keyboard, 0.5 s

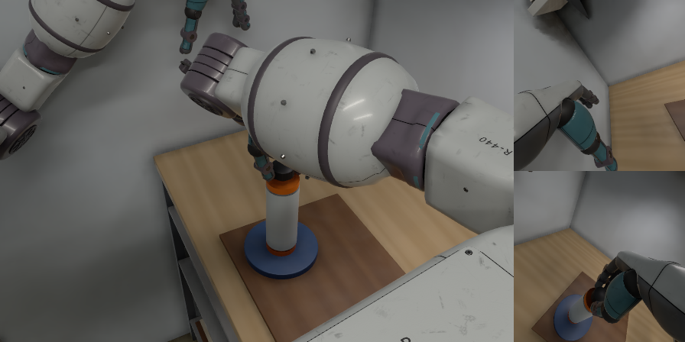R 31 543 637, -2 100 2, 83 0 55, 29, tips 21 33 153, 31 81 153, 5 83 153. L -88 426 895, 0 100 0, -71 0 -71, 119, tips 21 13 152, 30 -130 154, 6 -130 154. Camera 767, -1 66 75, 100 2 0

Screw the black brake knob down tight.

R> d2 r1 e46 x15
